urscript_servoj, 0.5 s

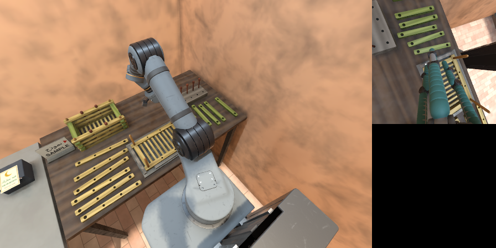R joints 21 -20 52 92 -53 73 67, 526 -204 154, -32 -47 -82, -83 -28 49, 47. Torso joints 856. Base. Camera -1 125 861, 48 -35 -80, -59 -80 0
servoj([0.3621, -0.3405, 0.9080, 1.5971, -0.9256, 1.2659, 1.1687])
rq_move(162)
set_torso([0.856])
set_base([0.000, 0.000, 0.0000])

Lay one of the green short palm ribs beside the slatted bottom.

servoj([0.6299, -0.3505, 0.7252, 1.9717, -0.6051, 0.6649, 1.1041])
